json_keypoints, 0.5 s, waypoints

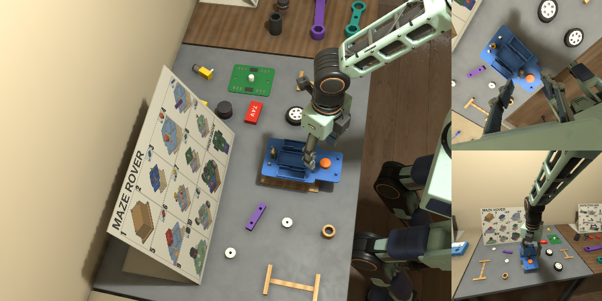R 347 144 129, -1 0 -100, -32 -95 1, 69. Base. Camera 218 757 1140, 28 -44 -85, -90 -42 -8
{"arm": {"points": [348.4, 144.2, 248.8, 361.5, 186.3, 128.5, 332.9, 101.5, 129.0]}, "base": [0.0, 0.0, 0.000]}

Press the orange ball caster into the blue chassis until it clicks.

{"arm": {"points": [364.1, 147.7, 245.1, 385.4, 180.6, 123.1, 330.7, 109.8, 127.4]}}
